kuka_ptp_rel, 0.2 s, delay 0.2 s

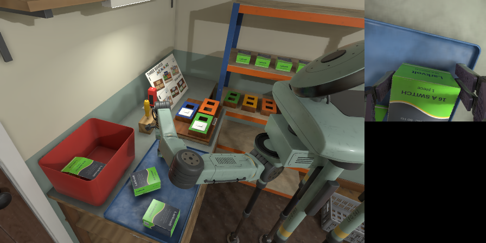R joints -27 106 89 106 74 87 -72, 652 -219 30, 0 0 -100, -12 -99 0, 96. Torso joints 618. Base. Camera 588 548 788, -3 -80 -60, -100 -1 6

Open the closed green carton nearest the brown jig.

GRIP(77.0)
